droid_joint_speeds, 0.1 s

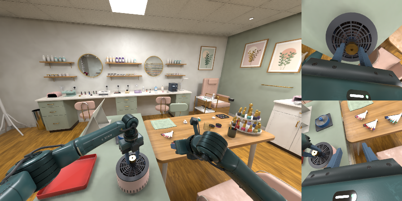R joints 44 32 -36 128 -153 96 41, 508 -142 227, 76 14 -63, 18 -98 0, 60. L joints 76 19 -71 76 -106 99 88, 534 85 125, 0 -1 -100, 57 -82 1, 42. Torso joints 380. Base. Head -1 16. Camera 123 -2 555, 96 -1 -28, -2 -100 0

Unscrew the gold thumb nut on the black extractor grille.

[0.00, 0.00, 0.00, 0.00, 0.00, 0.00, 0.00, 0.45, 0.09, 0.03, -0.16, 0.01, 0.14, -0.08, -2.09, 0.62, 0.000, 0.000, 0.000, 0.00, 0.00, 0.00]
